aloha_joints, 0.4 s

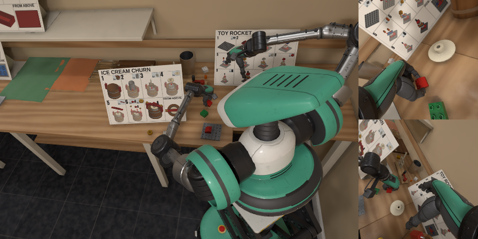R joints -5 125 34 129 93 -59 64, 457 -196 273, 0 0 -100, 100 0 0, 96, tips 15 -12 123, 21 106 124, 4 106 125, -13 107 122, -28 104 102. L joints 68 12 -67 77 60 -60 -7, 550 -102 21, 0 0 -100, -47 88 0, 17, tips 15 -23 124, 15 -68 126, 6 -43 74, -10 -40 66, -22 -38 59. Torso joints 206. Base. Camera -219 371 1076, 57 -21 -79, -49 -86 -12
[1.186, 0.214, -1.166, 1.342, 1.050, -1.039, -0.119, 0.18, 0.015, -0.023, 0.124, 0.015, -0.068, 0.126, 0.006, -0.043, 0.074, -0.010, -0.040, 0.066, -0.022, -0.038, 0.059, -0.087, 2.190, 0.588, 2.259, 1.617, -1.027, 1.108, 1.00, 0.015, -0.012, 0.123, 0.021, 0.106, 0.124, 0.004, 0.106, 0.125, -0.013, 0.107, 0.122, -0.028, 0.104, 0.102, 0.206, 0.000, 0.000, 0.000]

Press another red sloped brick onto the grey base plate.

[1.215, 0.220, -1.181, 1.350, 1.072, -1.043, -0.104, 0.00, 0.018, -0.058, 0.112, 0.021, -0.035, 0.111, 0.006, -0.043, 0.071, -0.010, -0.040, 0.063, -0.021, -0.039, 0.057, -0.086, 2.189, 0.588, 2.260, 1.618, -1.028, 1.108, 1.00, 0.015, -0.012, 0.123, 0.021, 0.106, 0.124, 0.004, 0.106, 0.125, -0.013, 0.107, 0.122, -0.028, 0.104, 0.102, 0.206, 0.000, 0.000, 0.000]
